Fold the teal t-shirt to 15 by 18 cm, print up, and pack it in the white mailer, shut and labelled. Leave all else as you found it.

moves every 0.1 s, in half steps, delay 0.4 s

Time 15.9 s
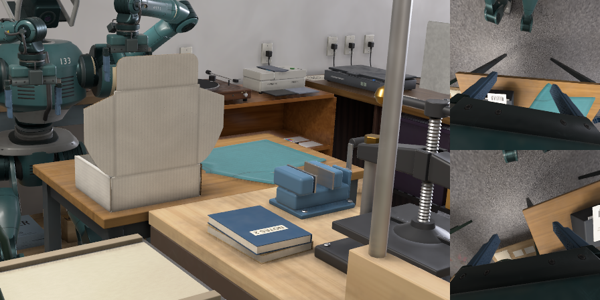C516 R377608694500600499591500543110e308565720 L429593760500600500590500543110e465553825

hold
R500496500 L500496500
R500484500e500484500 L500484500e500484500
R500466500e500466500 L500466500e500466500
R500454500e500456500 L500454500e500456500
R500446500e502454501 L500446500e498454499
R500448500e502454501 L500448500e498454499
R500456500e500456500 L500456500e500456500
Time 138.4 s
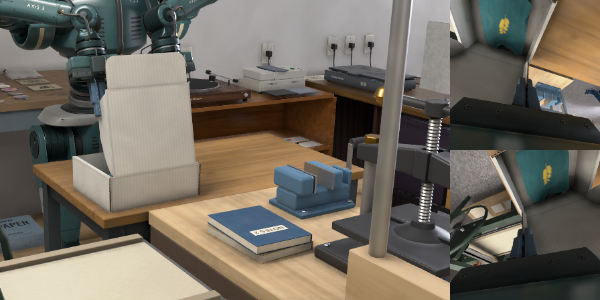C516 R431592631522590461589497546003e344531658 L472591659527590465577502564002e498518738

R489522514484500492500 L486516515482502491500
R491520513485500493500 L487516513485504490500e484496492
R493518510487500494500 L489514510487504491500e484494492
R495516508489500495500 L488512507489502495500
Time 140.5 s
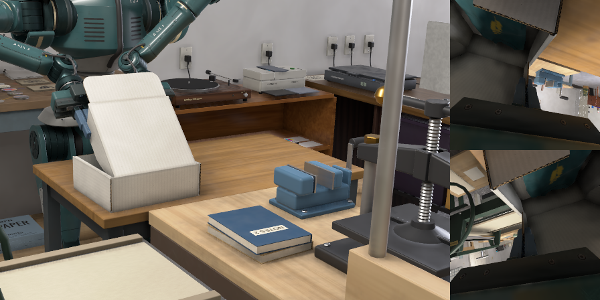C516 R424606642546553429586493550003e333547660 L466605669549553431579505561002e489524729

R501510498
L493504500499504502500
hold
hold
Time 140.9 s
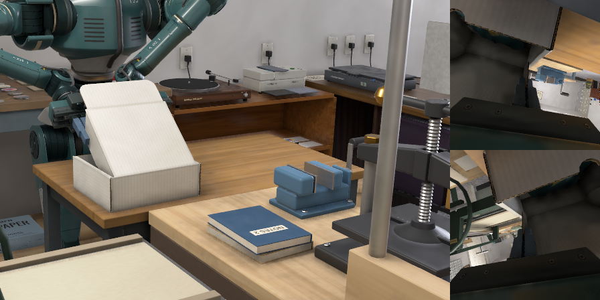C516 R423609643549544424586493551003e333553660 L465609671552544427580505560002e488532727

R501502498499500504510
R501502498499500504509
hold
L497502501
R499500497500502500510
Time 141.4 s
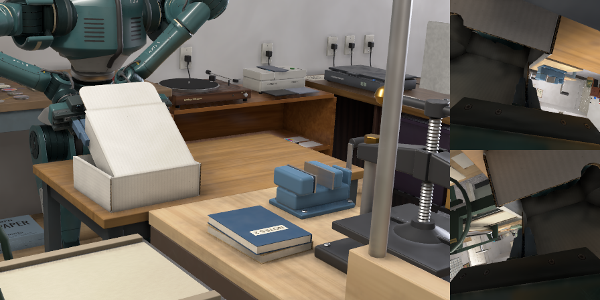C516 R423609643549543424586493551003e333553660 L465609671552543427580505560003e488532727

hold
R501502498500500500500
hold
R498500503500494500500
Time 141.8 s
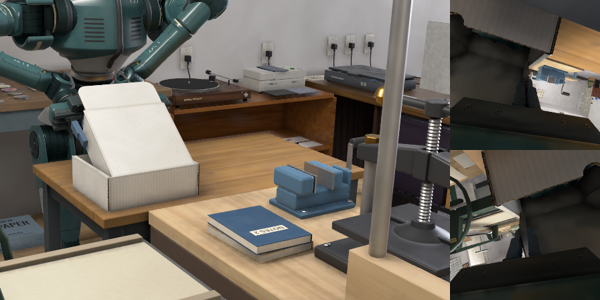C516 R423610643548544424586495551012e334553660 L465609671551543426581505559002e488532727

R492496512500484500500e454502520
R485494519500476500504e433502533
R480492523500472500500
R480494520494474498500
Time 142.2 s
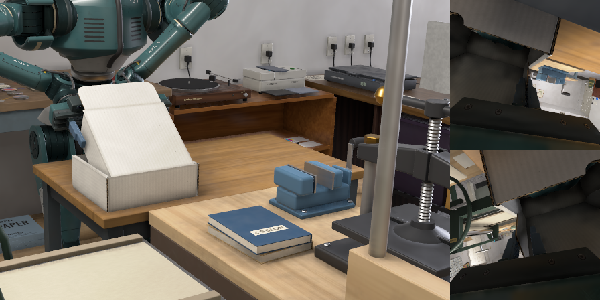C516 R423610643548544424586494551022e333553660 L465609671551543426581505559002e488532727

R483494515484476495500
R484496513478476493500
R487496513477476492500
R485496512475476491503
